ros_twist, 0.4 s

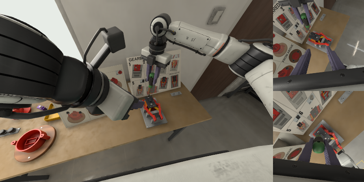R 511 -165 224, 0 0 -100, -78 -63 0, 33. L 331 -36 316, 37 -46 -81, -77 -64 0, 52. Base. Head -10 49. Camera 147 -13 570, 65 -12 -75, -17 -98 0

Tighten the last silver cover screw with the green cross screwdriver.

right_twist: {linear: {x: 0.001, y: 0.001, z: 0.000}, angular: {x: 0.01, y: 0.02, z: -2.22}}
right_gripper: {position: 0.000}
left_twist: {linear: {x: 0.000, y: 0.000, z: 0.000}, angular: {x: 0.00, y: 0.00, z: 0.00}}
left_gripper: {position: 0.052}
cmd_vel: {linear: {x: 0.000, y: 0.000}, angular: {z: 0.000}}
head: {pan: 0.00, tilt: 0.00}
